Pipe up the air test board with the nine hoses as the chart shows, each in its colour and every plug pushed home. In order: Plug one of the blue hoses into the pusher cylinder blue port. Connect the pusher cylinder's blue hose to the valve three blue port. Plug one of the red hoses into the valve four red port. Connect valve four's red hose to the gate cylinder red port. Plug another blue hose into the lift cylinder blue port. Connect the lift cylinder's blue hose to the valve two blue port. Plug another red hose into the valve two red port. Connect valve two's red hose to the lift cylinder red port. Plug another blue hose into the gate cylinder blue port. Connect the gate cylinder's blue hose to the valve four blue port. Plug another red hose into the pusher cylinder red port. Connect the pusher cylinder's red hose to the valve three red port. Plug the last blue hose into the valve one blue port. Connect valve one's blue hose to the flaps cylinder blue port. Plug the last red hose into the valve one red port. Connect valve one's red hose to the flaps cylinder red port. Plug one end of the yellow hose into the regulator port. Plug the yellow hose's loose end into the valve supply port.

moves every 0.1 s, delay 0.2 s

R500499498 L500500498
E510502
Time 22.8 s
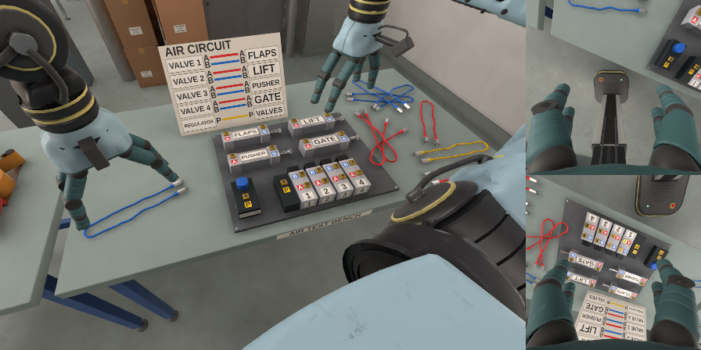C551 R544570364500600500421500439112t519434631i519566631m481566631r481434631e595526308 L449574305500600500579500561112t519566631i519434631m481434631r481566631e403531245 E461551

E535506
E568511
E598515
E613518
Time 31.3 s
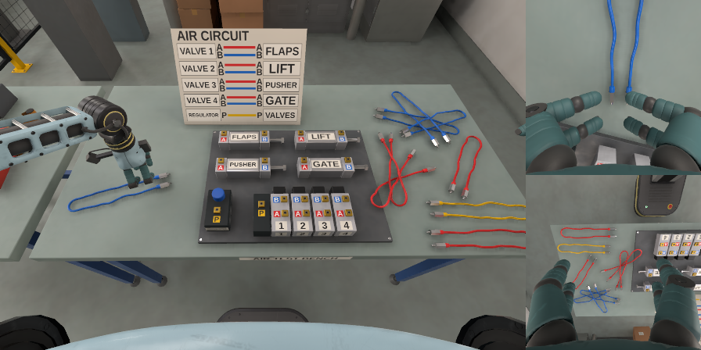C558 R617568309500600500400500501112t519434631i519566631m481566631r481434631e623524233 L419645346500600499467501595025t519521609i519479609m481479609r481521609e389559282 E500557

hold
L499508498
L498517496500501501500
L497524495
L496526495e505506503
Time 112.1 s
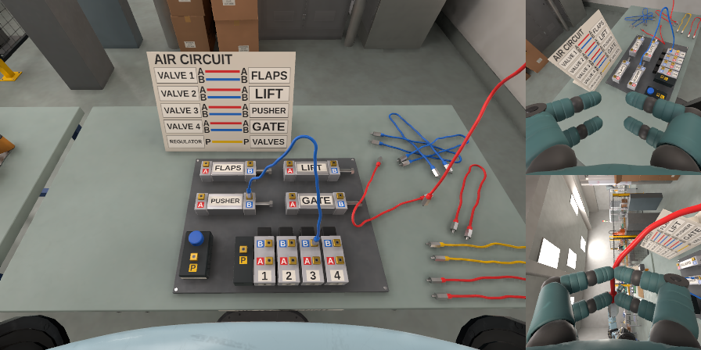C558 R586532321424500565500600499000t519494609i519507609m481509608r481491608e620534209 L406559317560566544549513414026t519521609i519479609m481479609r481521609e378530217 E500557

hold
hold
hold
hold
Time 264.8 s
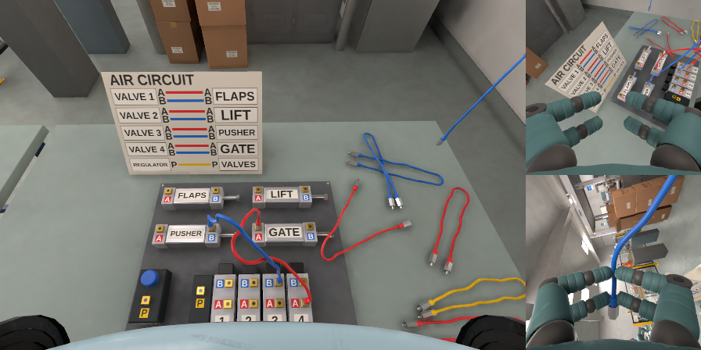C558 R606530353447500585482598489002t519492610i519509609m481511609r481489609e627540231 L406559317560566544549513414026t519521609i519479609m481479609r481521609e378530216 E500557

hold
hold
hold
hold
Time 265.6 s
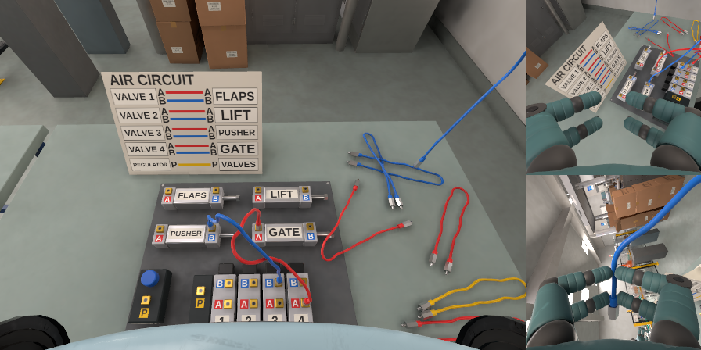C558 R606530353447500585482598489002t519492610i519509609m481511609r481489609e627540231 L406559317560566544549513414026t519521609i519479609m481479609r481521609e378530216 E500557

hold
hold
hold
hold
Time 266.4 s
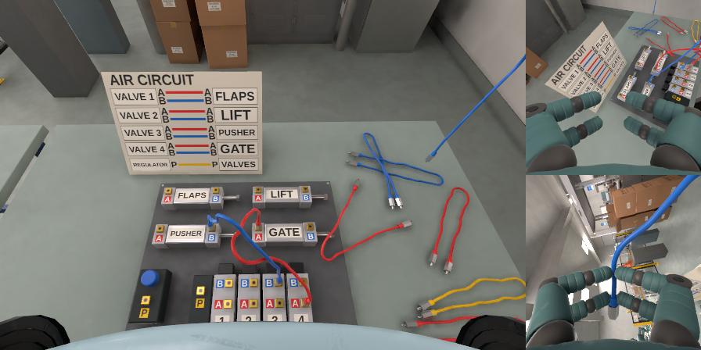C558 R606530353447500585482598489002t519492610i519509609m481511609r481489609e627540231 L406559317560566544549513414026t519521609i519479609m481479609r481521609e378530216 E500557

hold
hold
hold
hold
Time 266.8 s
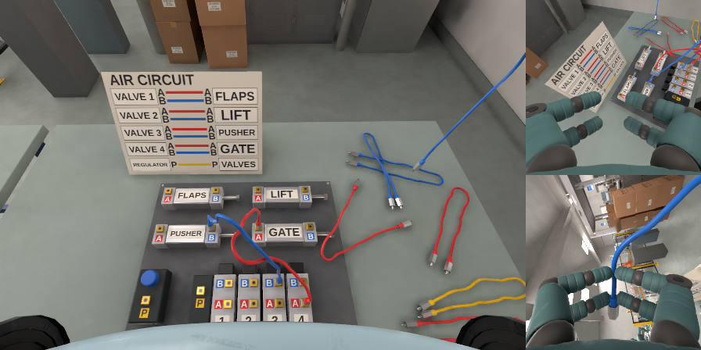C558 R606530353447500585482598489002t519492610i519509609m481511609r481489609e627540231 L406559317560566544549513414026t519521609i519479609m481479609r481521609e378530216 E500557

hold
hold
hold
hold
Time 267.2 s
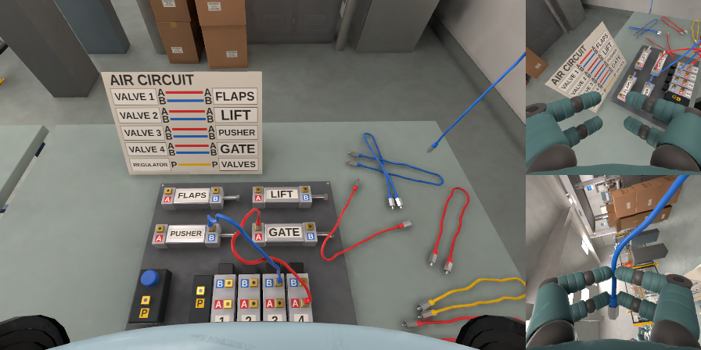C558 R606530353447500585482598489002t519492610i519509609m481511609r481489609e627540231 L406559317560566544549513414026t519521609i519479609m481479609r481521609e378530216 E500557

hold
hold
hold
hold
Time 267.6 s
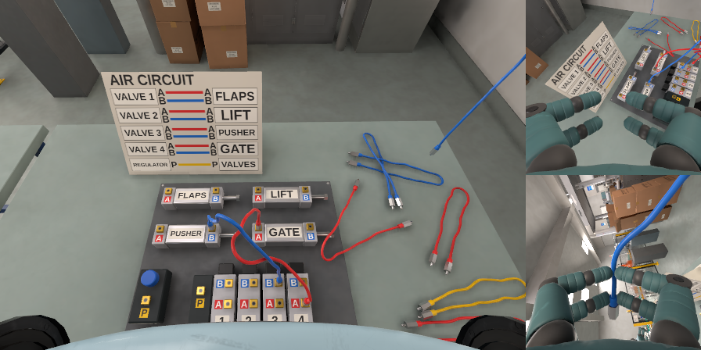C558 R606530353447500585482598489002t519492610i519509609m481511609r481489608e627540231 L406559317560566544549513414026t519521609i519479609m481479609r481521609e378530216 E500557

hold
hold
B498501500
B489505500
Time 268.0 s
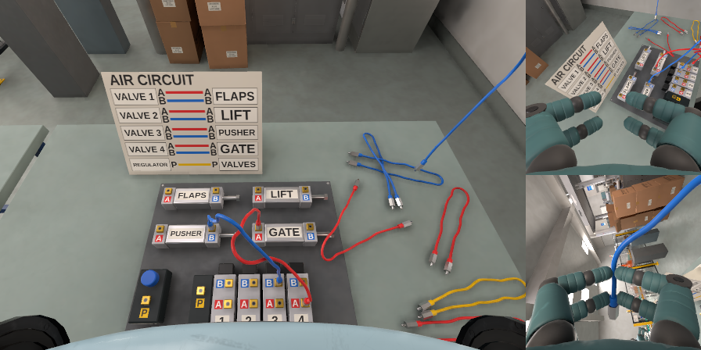C558 R606530353447500585482598489002t519492610i519509609m481511609r481489608e627540231 L406559317560566544549513414026t519521609i519479609m481479609r481521609e378530216 E500557

B476512500
B463518500
B455522500
B454523500
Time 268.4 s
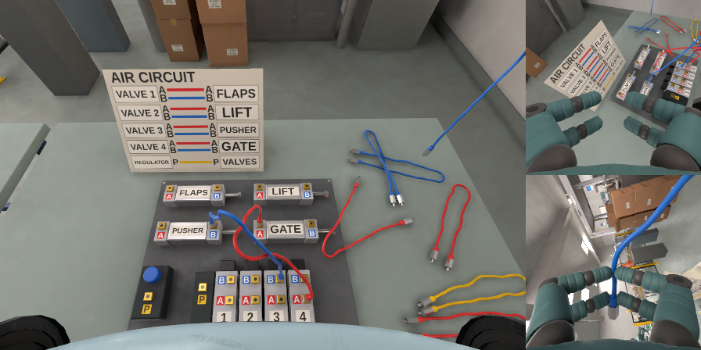C558 R606531352447500585482598488002t519492610i519509609m481511609r481489608e625539227 L405559316560567544549513414026t519521609i519479609m481479609r481521609e377530213 E500557

B460520500
B472514500
B486507500
hold
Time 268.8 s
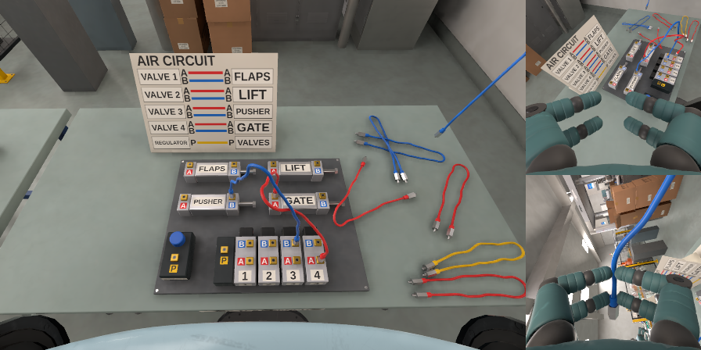C557 R606529353447500585483598490001t519492610i519509609m481511609r481489608e628540233 L406559317561566545549514414026t519521609i519479609m481479609r481521609e380531219 E500557

hold
hold
hold
hold
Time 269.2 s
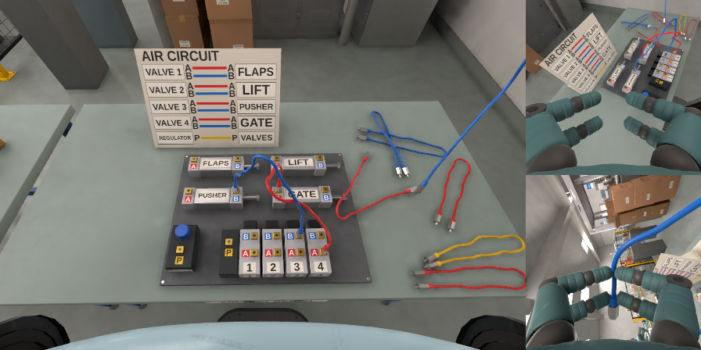C558 R606531353447500585482598489002t519492610i519509609m481511609r481489608e626540230 L406559317560566544549513414026t519521609i519479609m481479609r481521609e378530216 E500557

hold
hold
hold
hold
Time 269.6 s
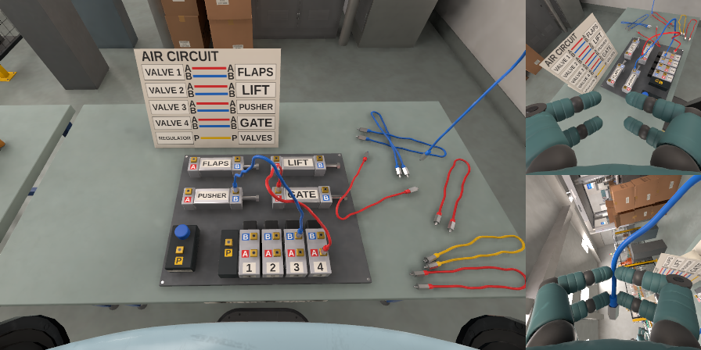C558 R606530353447500585483598489002t519492610i519509609m481511609r481489608e627540231 L406559317560566545549513414026t519521609i519479609m481479609r481521609e379531217 E500557

hold
hold
hold
hold
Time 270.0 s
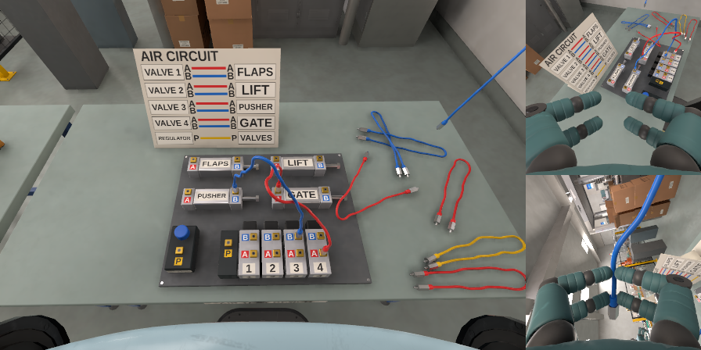C558 R606530353447500585482598489001t519492610i519509609m481511609r481489608e626540230 L406559317560566544549513414026t519521609i519479609m481479609r481521609e378530216 E500557

hold
hold
hold
hold
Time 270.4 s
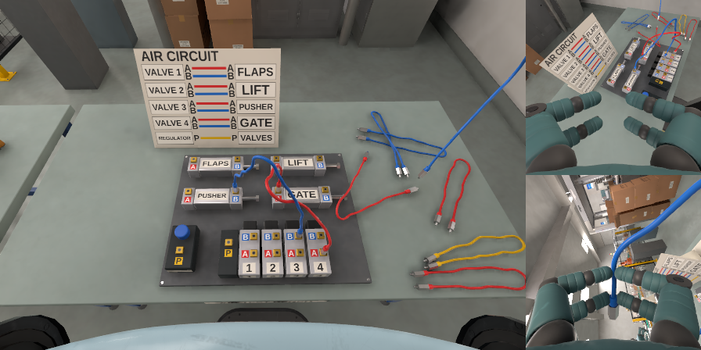C558 R606530353447500585482598489001t519492610i519509609m481511609r481489608e627540231 L406559317560566544549513414026t519521609i519479609m481479609r481521609e378530217 E500557

hold
hold
hold
hold
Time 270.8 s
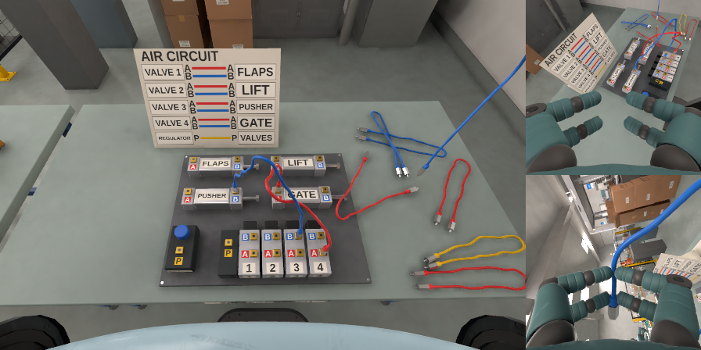C558 R606530353447500585482598489001t519492610i519509609m481511609r481489608e627540231 L406559317560566544549513414026t519521609i519479609m481479609r481521609e378530217 E500557

hold
hold
hold
hold
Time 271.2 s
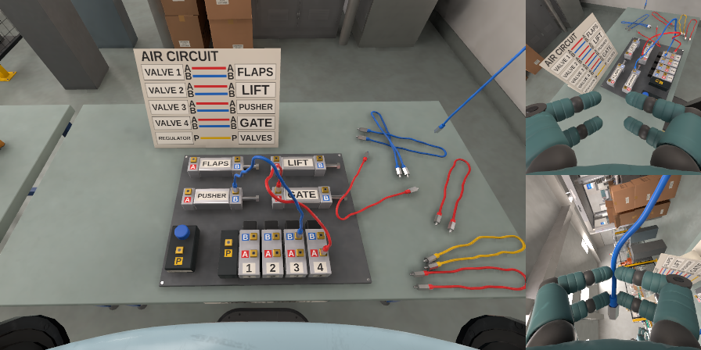C558 R606530353447500585482598489001t519492610i519509609m481511609r481489608e627540231 L406559317560566544549513414026t519521609i519479609m481479609r481521609e378530216 E500557

hold
hold
hold
hold
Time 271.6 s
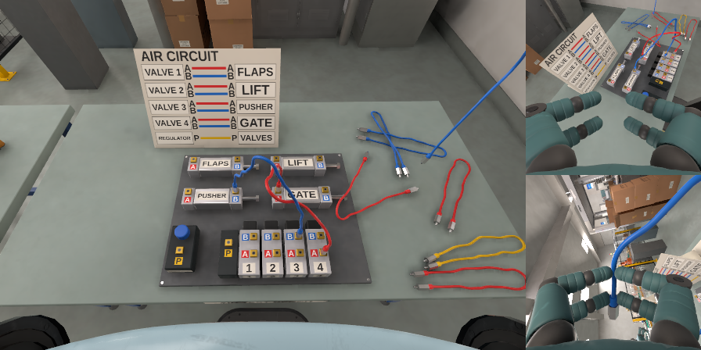C558 R606530353447500585482598489001t519492610i519509609m481511609r481489608e627540231 L406559317560566544549513414026t519521609i519479609m481479609r481521609e378530216 E500557

hold
hold
hold
hold
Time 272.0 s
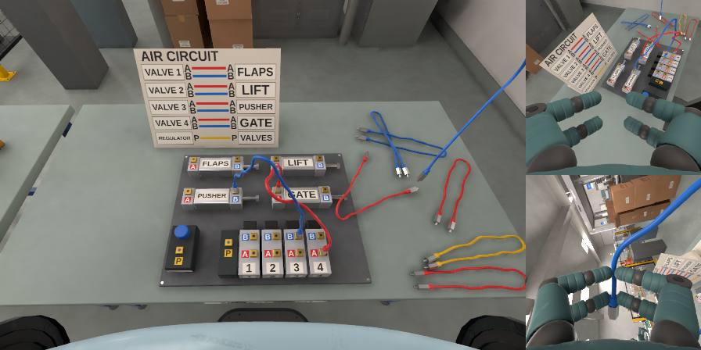C558 R606530353447500585482598489001t519492610i519509609m481511609r481489608e627540231 L406559317560566544549513414026t519521609i519479609m481479609r481521609e378530216 E500557

hold
hold
hold
hold
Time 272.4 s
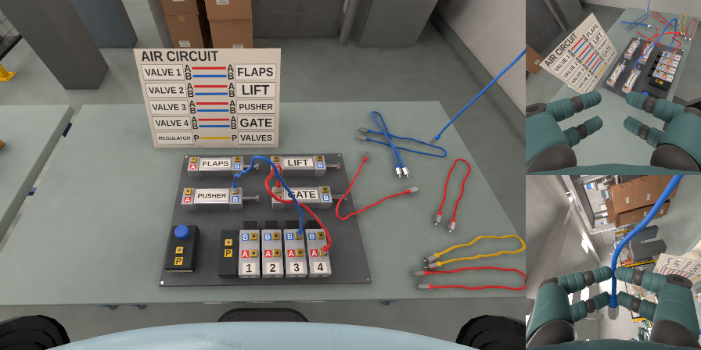C558 R606530353447500585482598489001t519492610i519509609m481511609r481489608e627540231 L406559317560566544549513414026t519521609i519479609m481479609r481521609e378530216 E500557

hold
hold
hold
hold
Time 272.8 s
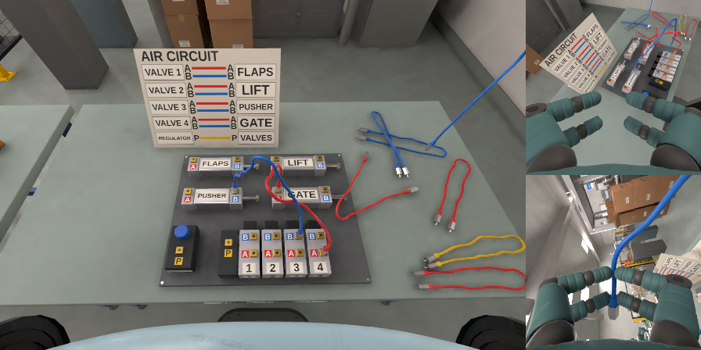C558 R606530353447500585482598489001t519492610i519509609m481511609r481489608e627540231 L406559317560566544549513414026t519521609i519479609m481479609r481521609e378530216 E500557

hold
hold
hold
hold
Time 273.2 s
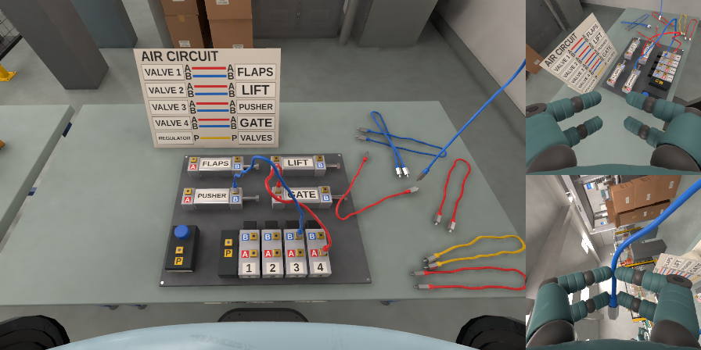C558 R606530353447500585482598489001t519492610i519509609m481511609r481489608e627540231 L406559317560566544549513414026t519521609i519479609m481479609r481521609e378530216 E500557

hold
hold
hold
hold
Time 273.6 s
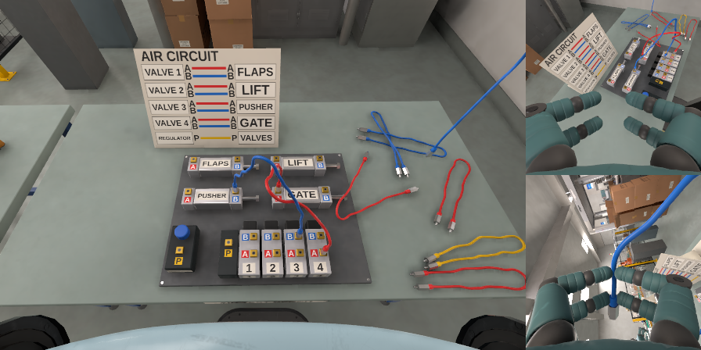C558 R606530353447500585482598489001t519492610i519509609m481511609r481489608e627540231 L406559317560566544549513414026t519521609i519479609m481479609r481521609e378530216 E500557

hold
hold
hold
hold
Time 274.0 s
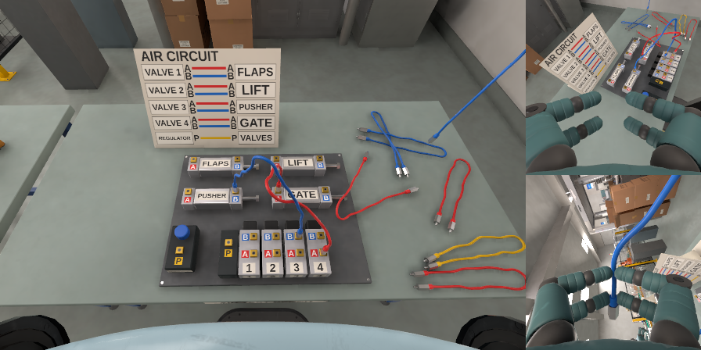C558 R606530353447500585482598489001t519492610i519509609m481511609r481489608e627540231 L406559317560566544549513414026t519521609i519479609m481479609r481521609e378530216 E500557

hold
hold
hold
hold
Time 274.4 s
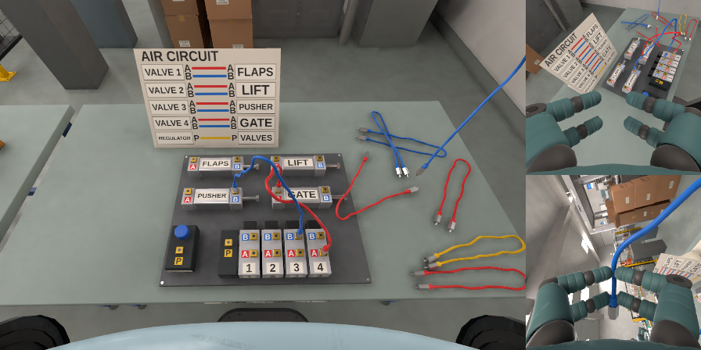C558 R606530353447500585482598489001t519492610i519509609m481511609r481489608e627540231 L406559317560566544549513414026t519521609i519479609m481479609r481521609e378530216 E500557

hold
hold
hold
hold
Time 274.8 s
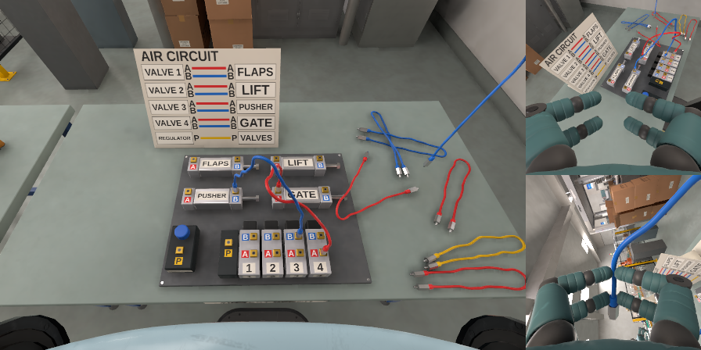C558 R606530353447500585482598489001t519492610i519509609m481511609r481489608e627540231 L406559317560566544549513414026t519521609i519479609m481479609r481521609e378530216 E500557

hold
hold
hold
hold
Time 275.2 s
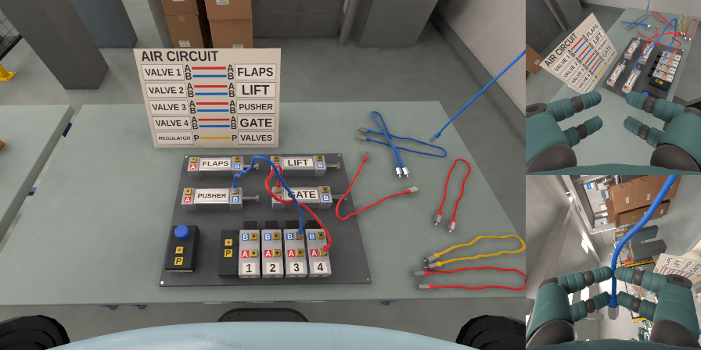C558 R606530353447500585482598489001t519492610i519509609m481511609r481489608e627540231 L406559317560566544549513414026t519521609i519479609m481479609r481521609e378530216 E500557

hold
hold
hold
hold
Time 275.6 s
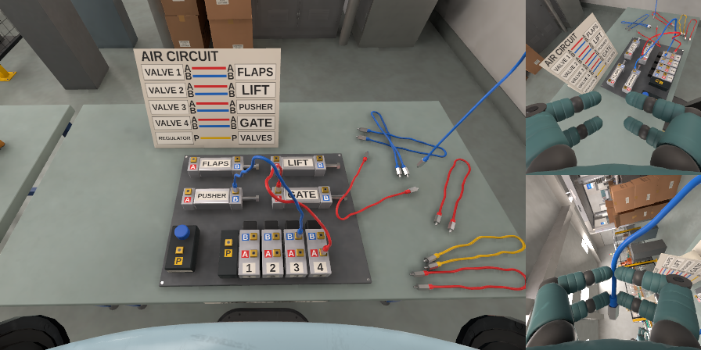C558 R606530353447500585482598489001t519492610i519509609m481511609r481489608e627540231 L406559317560566544549513414026t519521609i519479609m481479609r481521609e378530216 E500557

hold
hold
hold
hold
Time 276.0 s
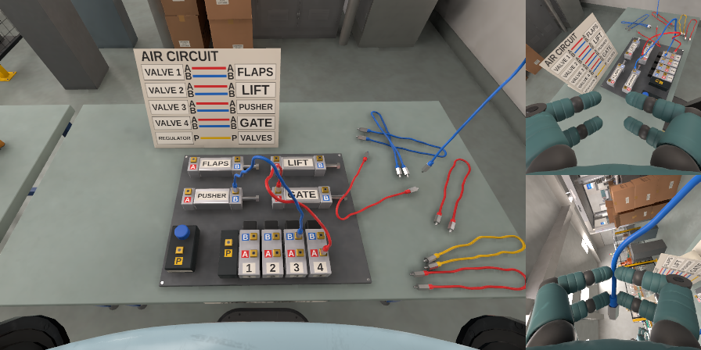C558 R606530353447500585482598489001t519492610i519509609m481511609r481489608e627540231 L406559317560566544549513414026t519521609i519479609m481479609r481521609e378530216 E500557

hold
hold
hold
hold
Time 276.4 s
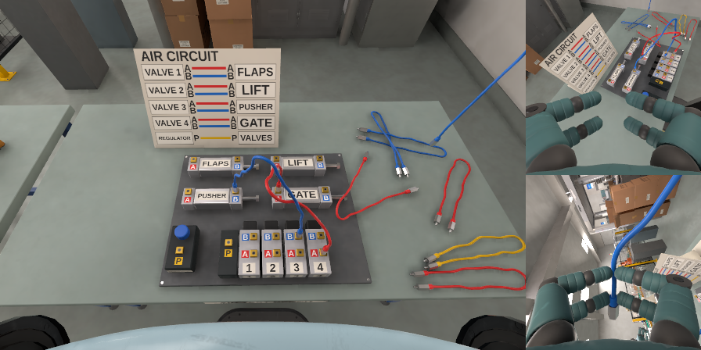C558 R606530353447500585482598489001t519492610i519509609m481511609r481489608e627540231 L406559317560566544549513414026t519521609i519479609m481479609r481521609e378530216 E500557

hold
hold
hold
hold
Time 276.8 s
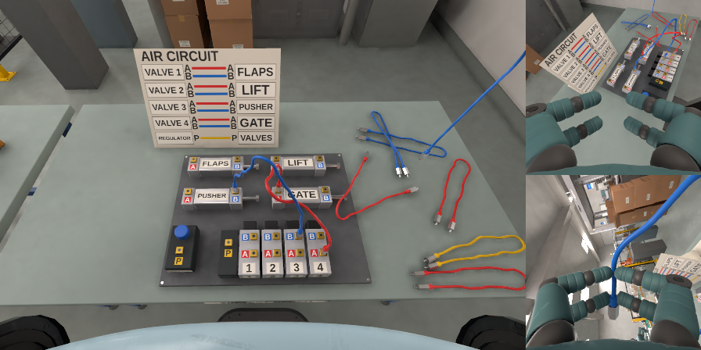C558 R606530353447500585482598489001t519492610i519509609m481511609r481489608e627540231 L406559317560566544549513414026t519521609i519479609m481479609r481521609e378530216 E500557

hold
hold
hold
hold
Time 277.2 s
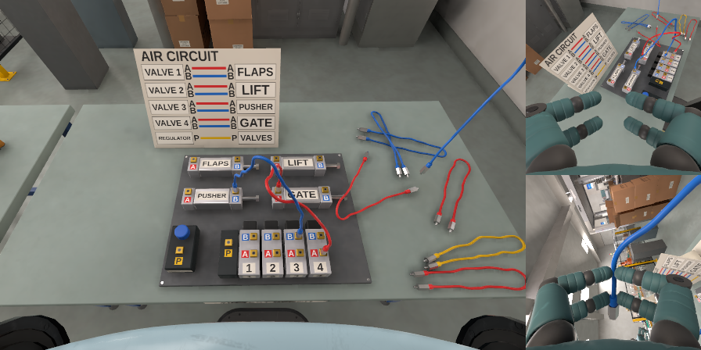C558 R606530353447500585482598489001t519492610i519509609m481511609r481489608e627540231 L406559317560566544549513414026t519521609i519479609m481479609r481521609e378530216 E500557

hold
hold
hold
hold
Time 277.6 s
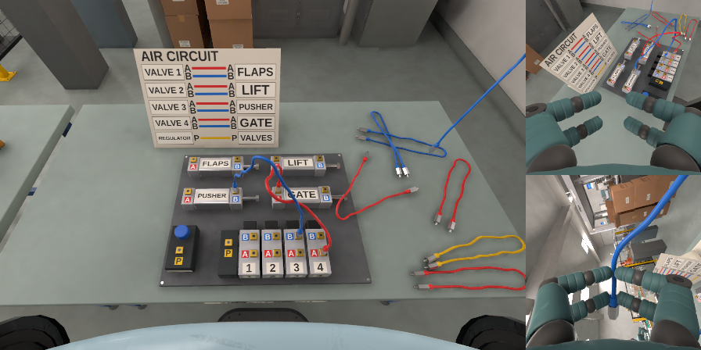C558 R606530353447500585482598489001t519492610i519509609m481511609r481489608e627540231 L406559317560566544549513414026t519521609i519479609m481479609r481521609e378530216 E500557

hold
hold
hold
hold
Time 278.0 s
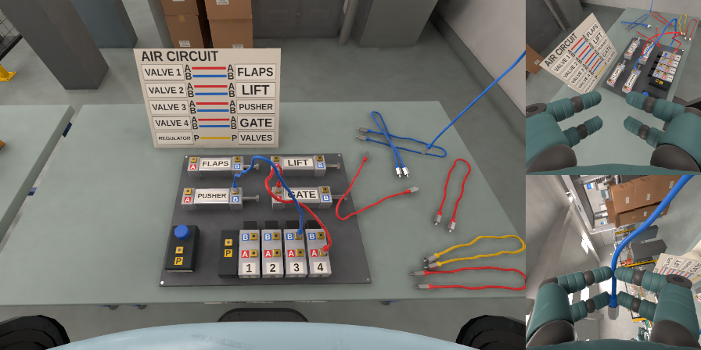C558 R606530353447500585482598489001t519492610i519509609m481511609r481489608e627540231 L406559317560566544549513414026t519521609i519479609m481479609r481521609e378530216 E500557

hold
hold
hold
hold
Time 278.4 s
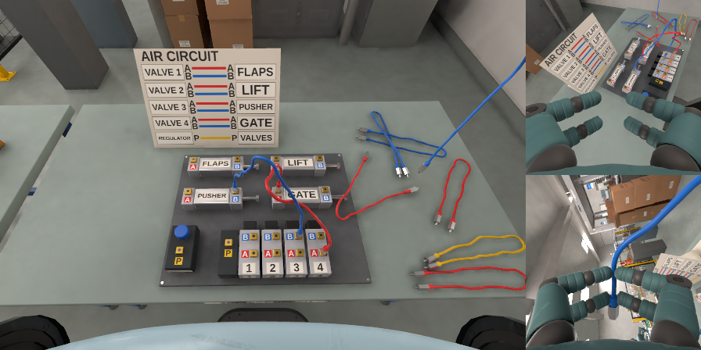C558 R606530353447500585482598489001t519492610i519509609m481511609r481489608e627540231 L406559317560566544549513414026t519521609i519479609m481479609r481521609e378530216 E500557

hold
hold
hold
hold
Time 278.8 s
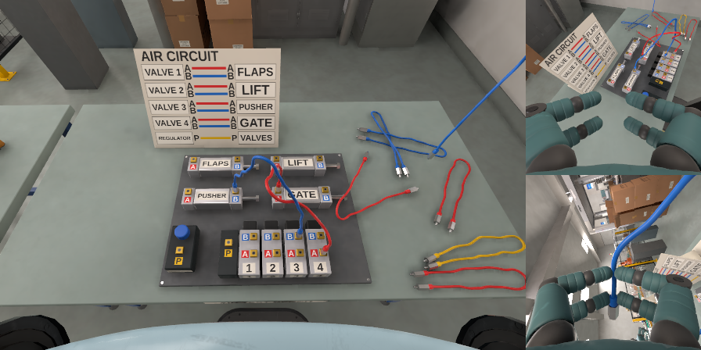C558 R606530353447500585482598489001t519492610i519509609m481511609r481489608e627540231 L406559317560566544549513414026t519521609i519479609m481479609r481521609e378530216 E500557

hold
hold
hold
hold
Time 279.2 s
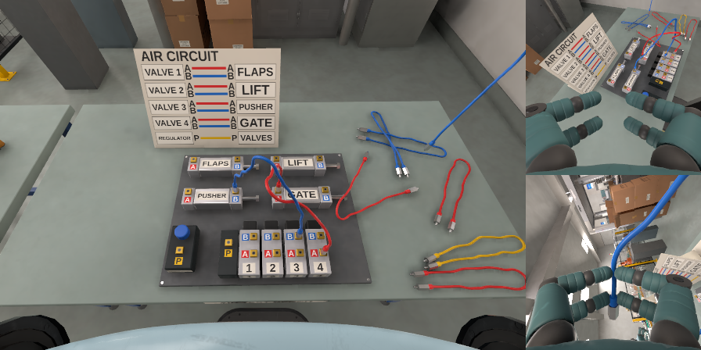C558 R606530353447500585482598489001t519492610i519509609m481511609r481489608e627540231 L406559317560566544549513414026t519521609i519479609m481479609r481521609e378530216 E500557

hold
hold
hold
hold
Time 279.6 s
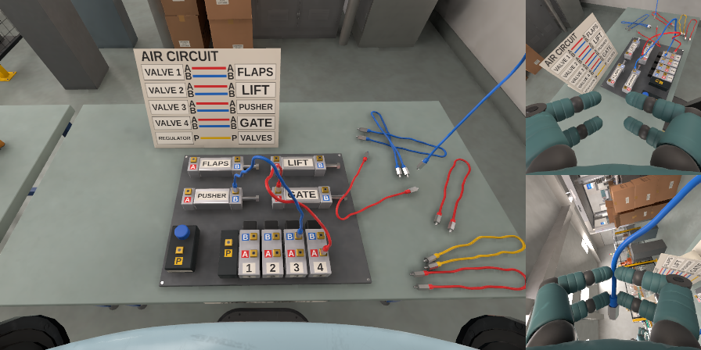C558 R606530353447500585482598489001t519492610i519509609m481511609r481489608e627540231 L406559317560566544549513414026t519521609i519479609m481479609r481521609e378530216 E500557

hold
hold
hold
hold
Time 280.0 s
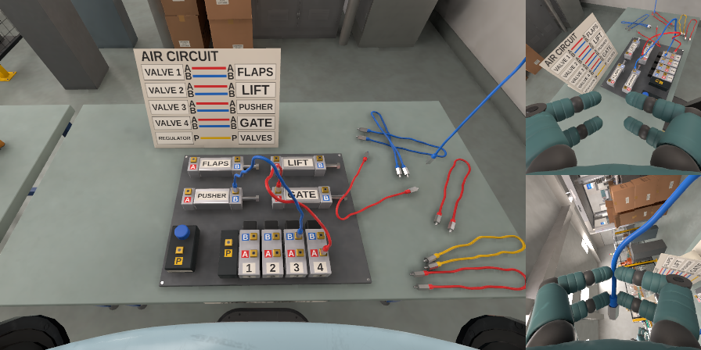C558 R606530353447500585482598489001t519492610i519509609m481511609r481489608e627540231 L406559317560566544549513414026t519521609i519479609m481479609r481521609e378530216 E500557

hold
hold
hold
hold
